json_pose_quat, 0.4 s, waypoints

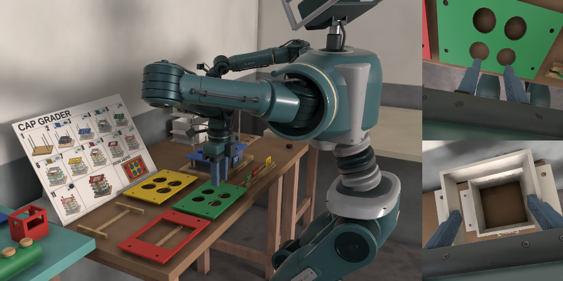R 654 -323 152, 56 -2 -83, -3 -100 0, 104. L 280 170 84, 0 0 -100, 0 -100 0, 37. Base. Camera -259 1159 584, 47 -82 -32, -87 -49 0
{"right": {"position": [0.654, -0.323, 0.152], "rotation": [0.005, 0.955, -0.013, 0.296], "gripper": 0.104}, "left": {"position": [0.280, 0.170, 0.084], "rotation": [0.001, -1.000, 0.002, 0.001], "gripper": 0.037}, "base": [0.000, 0.000, 0.000]}

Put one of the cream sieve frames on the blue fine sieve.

{"right": {"position": [0.599, -0.267, 0.222], "rotation": [0.003, 0.956, -0.014, 0.294], "gripper": 0.108}, "left": {"position": [0.279, 0.170, 0.083], "rotation": [-0.001, -1.000, -0.001, 0.000]}}
